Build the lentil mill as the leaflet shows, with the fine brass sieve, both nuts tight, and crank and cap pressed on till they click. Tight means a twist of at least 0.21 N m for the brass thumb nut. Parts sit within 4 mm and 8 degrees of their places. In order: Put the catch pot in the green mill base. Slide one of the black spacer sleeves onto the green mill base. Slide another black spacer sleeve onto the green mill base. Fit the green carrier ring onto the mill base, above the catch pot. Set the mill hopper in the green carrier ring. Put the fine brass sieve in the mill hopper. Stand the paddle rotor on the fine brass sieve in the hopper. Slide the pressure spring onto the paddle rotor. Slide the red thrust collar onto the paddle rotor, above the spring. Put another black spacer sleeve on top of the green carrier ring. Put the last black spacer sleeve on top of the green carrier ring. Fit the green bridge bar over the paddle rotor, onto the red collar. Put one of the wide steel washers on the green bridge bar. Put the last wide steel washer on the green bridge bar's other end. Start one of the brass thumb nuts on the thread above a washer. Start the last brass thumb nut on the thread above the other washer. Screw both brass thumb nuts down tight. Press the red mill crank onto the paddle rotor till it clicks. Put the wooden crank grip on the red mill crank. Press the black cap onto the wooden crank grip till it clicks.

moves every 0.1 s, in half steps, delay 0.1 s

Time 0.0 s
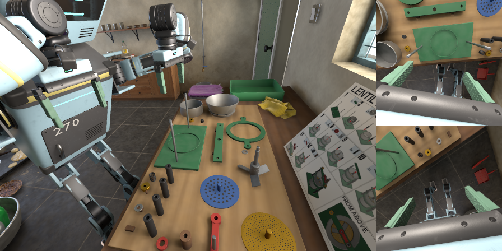C532 R430548345500600500451500413110e402528283 L484552400500600500451500413110e490532469

hold
R500494500 L500494500
R498478499e497478501 L500478500e497480501
R497460501e493460502 L497460501e495460503
R499448502499500497500e491448503 L497448501499500497500e493448502
R500446500e492448506 L500446500e493450502
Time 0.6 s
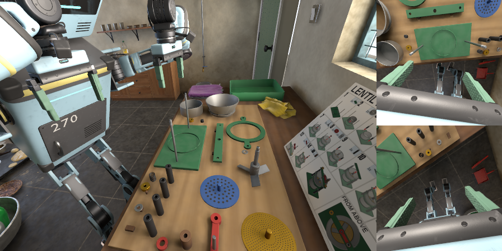C532 R429542345501600500451500413110e401524283 L484546401500600500451500413110e490528469

R500448500e492450506 L500446500e492450499
R500458500e492460504 L500458500e494460498
R500474500e491470501 L503474499e493468502
R503490499501500503500e492484499 L503492499501500503500e497480503
R503502499
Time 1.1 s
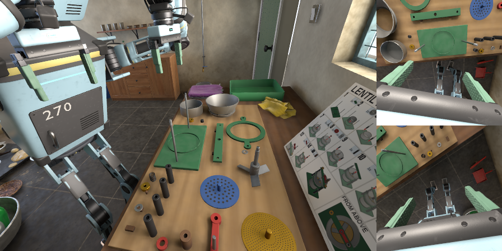C532 R429531345501600499451500413110e399512284 L484534400501600500451500413110e488516469

hold
hold
hold
hold
B505502508
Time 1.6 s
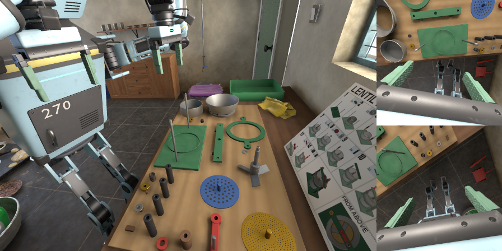C532 R430531345500600500451500413110e399511284 L484535401500600500451500413110e488515469

B514507524
B524513542
B532518555
B537521563
B538522565
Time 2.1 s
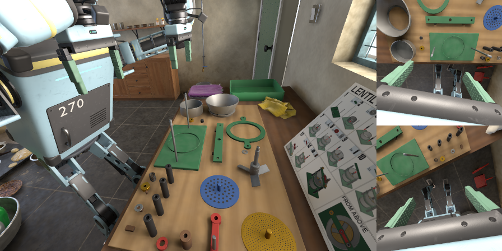C532 R450531354500600500463500407110e422511289 L496535417500600500463500407110e490515482

B535520562
B530517553
B522512539
B512506521
hold
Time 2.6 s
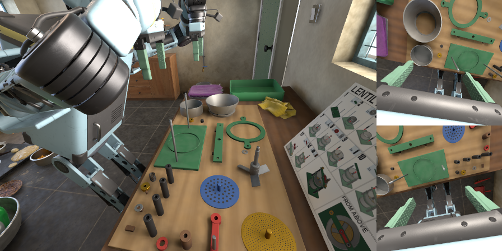C532 R476531373500600500480500402110e465511305 L510536442500600500481500402110e492515508

hold
hold
R502500501
hold
hold
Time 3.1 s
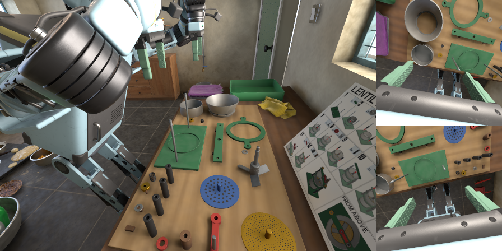C532 R477531373500600500481500402110e467511305 L510535443500600500482500402110e491515509

hold
hold
hold
hold
L499520504500494500500e494502513
L496544507500486500500e486500523
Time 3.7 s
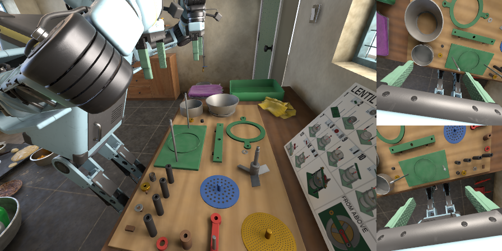C532 R477531373500600500481500402110e467511306 L510535443500600500482500402110e491515509

L494568511500478500500e478498537
L493584515500472500500e472492541
L492600518500468500500e475512538
L492606518498466499460e481534534
L492610518498466499460e484546529
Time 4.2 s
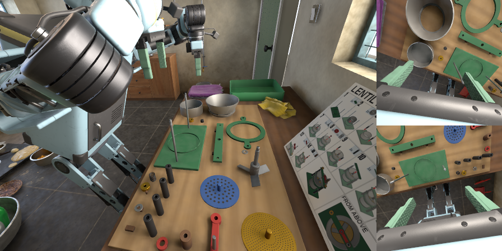C532 R477531373500600500481500402110e467511306 L509554447500600501503501400110e486515518

L492608518500466500460
L492604518500466500460
L490604518500466500465
L491594516500470500500
L491584514500474500500
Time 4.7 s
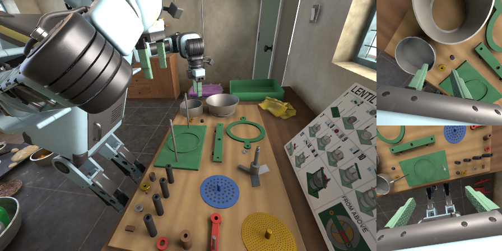C532 R477531373500600500481500402110e467511305 L506583451500600500534500406042e482528524

L494562511498480499500e491520508
L496542507498486499500
L499520504
L500508500500498500500
hold
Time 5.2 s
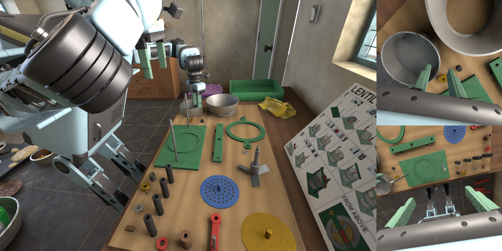C532 R477531373500600500481500402110e467511306 L505598454500600500549500413036e480534526

hold
R497504495501508498500 L500518500
R497510491499516497500e487490481 L500536500
R495516484497522495500e476474471 L498540499
R492518480498530493500e468470462 L500532500501500498464
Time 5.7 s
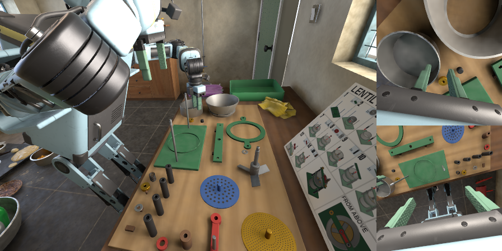C532 R476532372501600499476500403110e466511304 L505602454499600500549500413036e481535526

R491520476498534493500e464466463 L500518500
R492524474498536493500e457456465
R490522474496536492500e461462471
R490522474496538494500e472480476
R489524475496538494500e480492479
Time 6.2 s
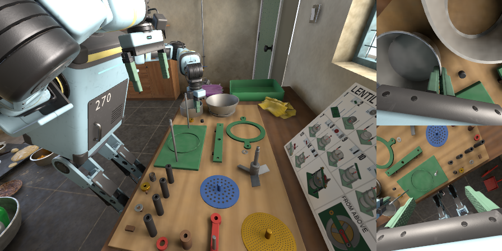C532 R474538366507600495447500415110e456501295 L505606454500600500549500413004e481537525

R490524474496538494500
R490522474496536494500
R490522474496536494500 L500498500
R490524474493536496500 L498480499
R490524474493538496500 L498456499500498500500
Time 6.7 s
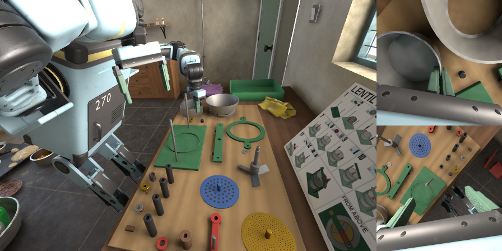C532 R471544359509599488421500438110e452500290 L505606454500600500549500413004e481537525

R488524473493538496500 L500426500502490501500
R488524473492538498500e491496495 L501406498502482501500
R491524476492536498500 L506402489500478500500
R493524477492536498500 L513412479500478500500e516460484
R493526475492536498500 L528430459501478503500e534462460
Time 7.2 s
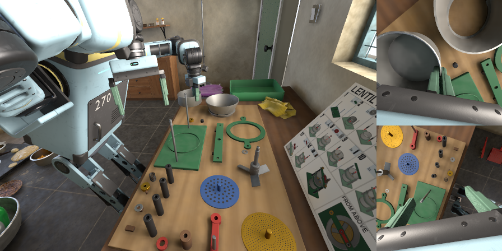C532 R468551352507597479405500469110e450500288 L505587453501600500559500419004e481530526

R493526475492536499460 L540450435501476503500
R495526475492538499460e497498501 L550472417500476500500
R499526479492538499460e493484502 L557488409501476498500
R500524479492536499460e495488503 L560496406500478500500
R500522479494536500460 L558498405500480500500
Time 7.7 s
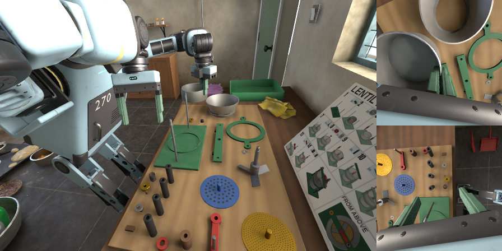C532 R467558346499595470400500504078e449500288 L516576435499600500575501434004e493524508

R500524479493538502472 L557502403501478498500
R502524480493538502500 L553504401499478497500
R504526482493536502500 L534514406498476499500
R503526484493536502500 L512524416500476500500
R504524487492532504500 L481538429501476498500e507510439
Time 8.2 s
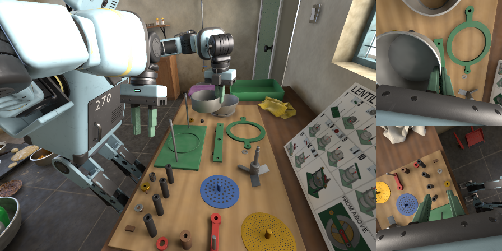C532 R467564340486593466407500538036e449502287 L529576410499600500587501451004e502525481

R506520489495528503500e505504504 L452552440501476498500
R504514495497520501500 L429560452500476500500
R501508496497512501500 L417560463499478502500
R499506497497506501500 L421558470500480500500
L428550475500484500500
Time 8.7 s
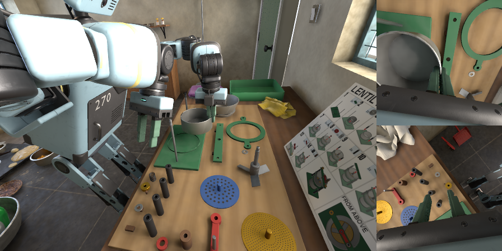C532 R468569338477591467418500557036e450504287 L518588395500600501595500470004e503530470

L445538480499488502500
L466524487499492502500
L483512494
hold
hold
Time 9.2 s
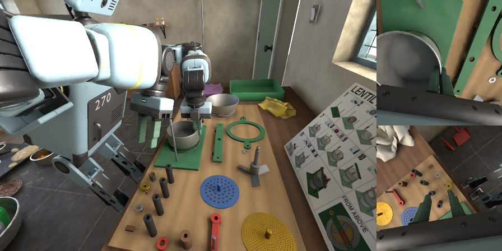C532 R468569338476591466419500558036e450504287 L503599390500600500598500481004e503535466

hold
L500500500
L500504500500498500500
L501508503
L499508502
L499508502
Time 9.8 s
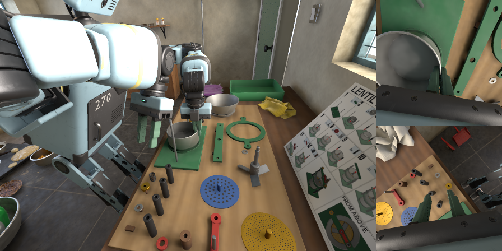C532 R468569338476591466419500558036e450504287 L503600390500600500598500482004e503536466

L499508502
L500508500
L500508500
L500508500
L500508500
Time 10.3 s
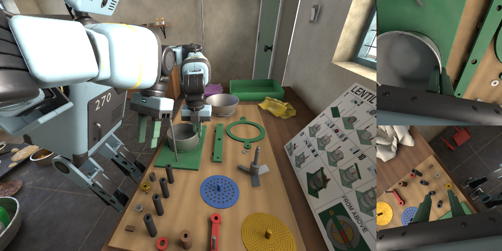C532 R468569338476591466419500558036e450504287 L503602390500600500598500482004e503537466

hold
L500502500
hold
hold
L500502500500500500518
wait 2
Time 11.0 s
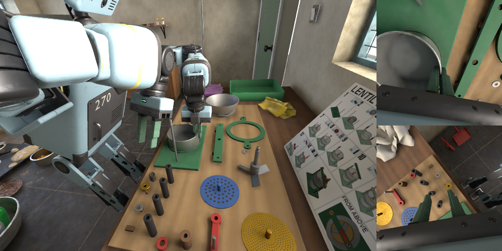C532 R468569338476591466419500558036e450504287 L503603390500600500598500482006e502538466

hold
R503502499500504500500 L500490500
R506506496499510502500 L500474500500498500500
R507512492497518503500 L502462501500496500500
R509518490495526503500 L503462503500494500500
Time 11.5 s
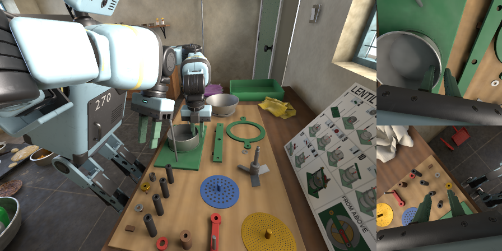C532 R469570337475591467421500561036e451504287 L503601390500600500598500482022e503536466

R514520490494532504500 L515470511500490500500
R514522488496534505500 L533478521500488500500
R514524488496534505500 L552486534500482500500
R514526488496536507500 L569492547500476500500
R514526490496536507500 L581496555500472500516
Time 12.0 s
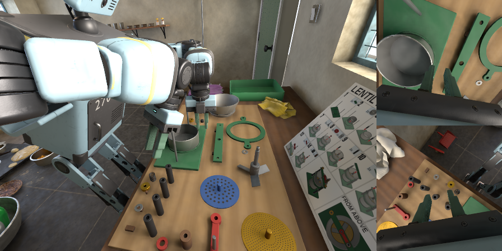C532 R472575334462588472441500581036e452509287 L510594395500600500600500493022e503533471

R514526490496536505500 L585498557500472500500
R513526492496536505500e503512499 L585500557500474500500
R513526492498536508500e504510501 L586504559500474500500
R513526492498534508500e503514499 L588506560500476500500
R513526492498534508500 L586506559501476498500
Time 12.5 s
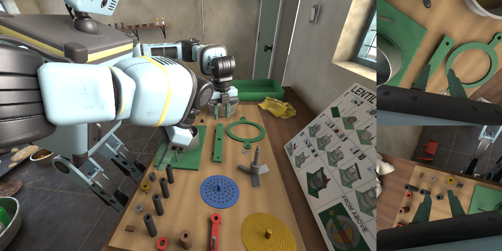C532 R475582332450585483469500595036e453513287 L530594408500600500599500516038e502533480

R513526494499536508500 L584508559501474498500
R513524494500536506500 L585506557501474498500
R513526494500534506500 L581508555500476500500
R513524494500530506500 L575508549500478500500
R510520495501524504500 L559508538501484498500
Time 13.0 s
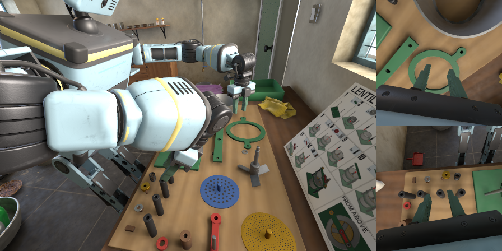C532 R479589330441581501501500600036e453519285 L553595424500600500592500538038e502534480

R507514498499518502500 L540506527501488498500
R503508499499510502500 L522502516
hold
R500500500
L500500500
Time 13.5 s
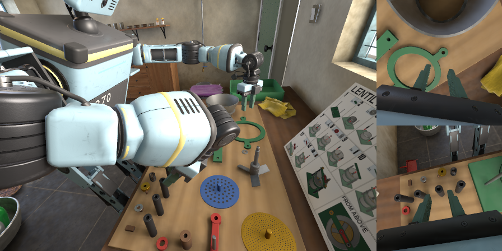C532 R481593329439579511518500598036e453522285 L565597432500600500587501549038e503535476

L500500500500498500500
L500500500
hold
R496506501
R489514503
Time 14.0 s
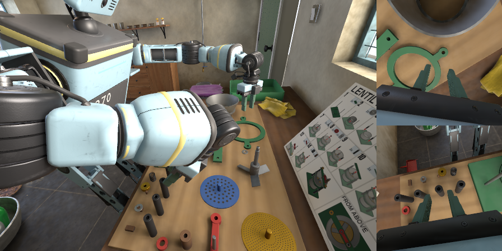C532 R481592329439579511518500598036e453522285 L565597432500600500587500549038e503535476

R480524504
R475530505
R478530503
R484524503500502500500
R491514503
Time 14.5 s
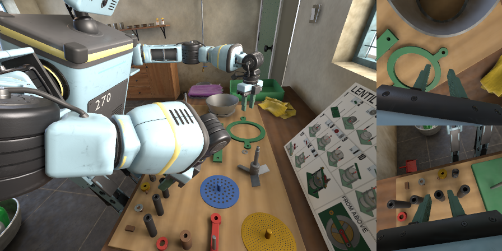C532 R476599330439579511518500598036e452524283 L565597432500600500587500549038e503535476

R496506501
hold
hold
R500500500500500500464
hold
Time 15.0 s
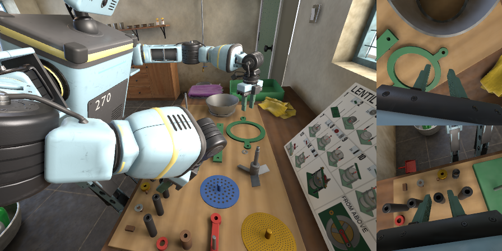C532 R475600331439579511519500598036e451525283 L565597432500600500587500549038e503535476

hold
hold
hold
hold
R500488500
R500468500
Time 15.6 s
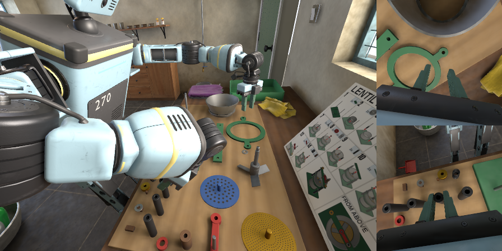C532 R475600331439578511519500598019e451525283 L565597432500600500587500549038e503535476

R500448500
R499432502e492462498
R499422516
R498418537500502500500
R500420559
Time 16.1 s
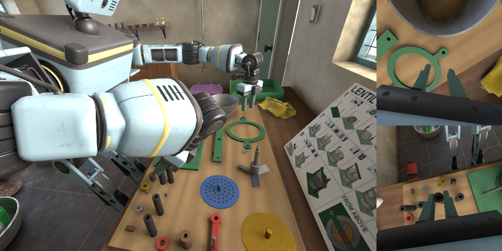C532 R475584333440579512519500598019e449518282 L565597432500600500587500549038e503535476

R501424574500504500500
R500426584499506502500
R498428585501506503500e525458540
R495426587502506501500
R497430587502506501500
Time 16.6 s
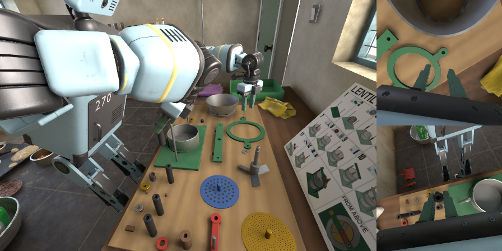C532 R475564353440579514523501597019e454508290 L565597432500600500587500549038e503535476

R502436591500506500500
R510444594500506500500
R519456598502506501500
R528468603502506501500e539480582
R534480603500506500500
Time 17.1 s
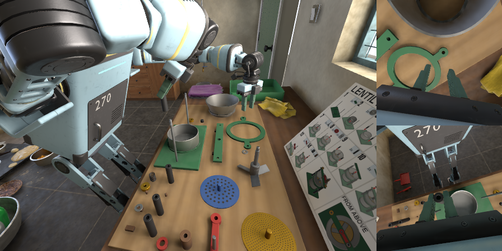C532 R477549379441579517528500596019e463499305 L565597432500600500587500549038e503535476

R536490602500506500500
R538500605500506500500
R540502605501506498500
R537506600501506498500
R534512591
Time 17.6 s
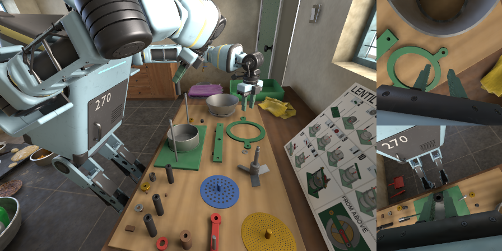C532 R487547407442579520533501594019e473499331 L565597432500600500587500549038e503535476

R527516574502504501500
R517518552
R508514528501502498500
R503506509
hold
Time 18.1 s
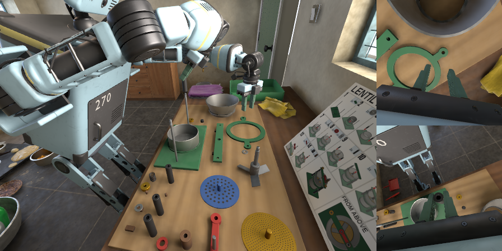C532 R492550422442579522535500594019e476504349 L565597432500600500587500549038e503535476

hold
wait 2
R500502500
R500508500499500502500
R499512502
R499512502
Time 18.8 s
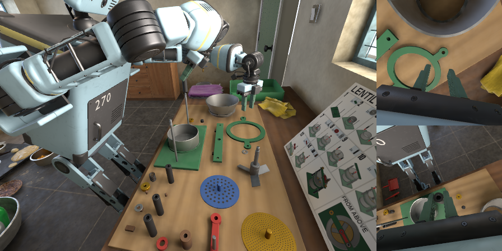C532 R492551421442579522535500594019e476505349 L565597432500600500587500549038e503535476

R500512500
R501512498
R501508498
R500504500
hold
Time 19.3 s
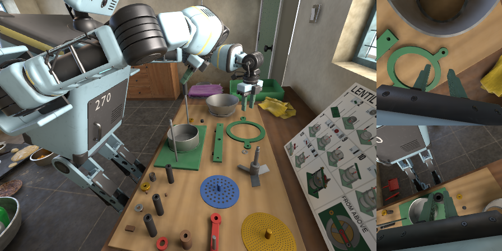C532 R492554422442578521535501594019e476506349 L565597432500600500587500549038e503535476

hold
hold
R500520500e502506501
R500544500e504516499
R500568500e507530498
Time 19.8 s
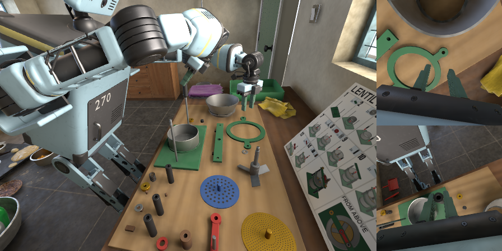C532 R492557422442578521535501594019e476507349 L565597432500600500587500549038e503535476

R500582500e509540499
R499590502e510546503
R500592500e508548502
R501588498e506548502
R501588498e504550506
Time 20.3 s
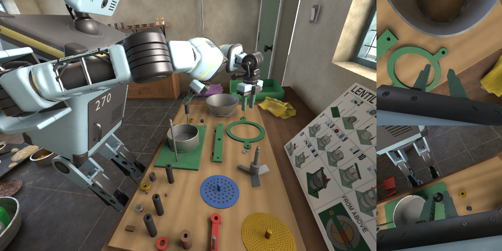C532 R492580422442578521535501594019e479518350 L565597432500600500587500549038e503535476

R500576500e502544507
R500564500e501536509
R500544500500500500500e499524508
R500528500500500500514
R500514500500500500512
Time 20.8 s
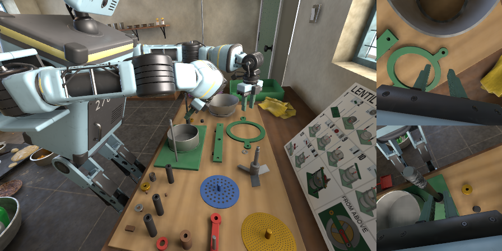C532 R492596422441578522535500594019e479529351 L565597432500600500587500549038e503535476

hold
hold
R503496499
R512486495
R520474490
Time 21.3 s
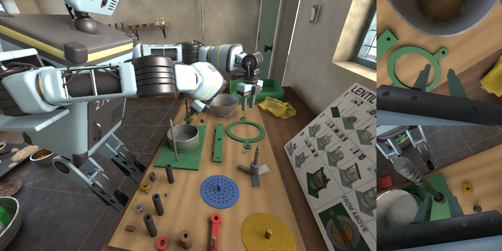C532 R492598421441578522535501594033e479530352 L565597432500600500587500549038e503535476

R524470472
R522474450 L499502497
R520480425 L488506484
R513490408 L475512467
R510496398 L458518447
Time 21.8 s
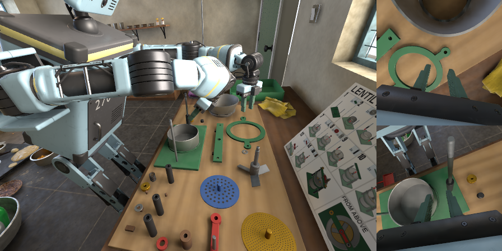C532 R498591409442578522535500594031e479526345 L563598430500600500587500549038e503535476

R506500397500500500505 L447524430
R506500397 L442530420
R503502400e483486429 L438532417
R493502412 L444530425
R484502419 L448530433e500510466
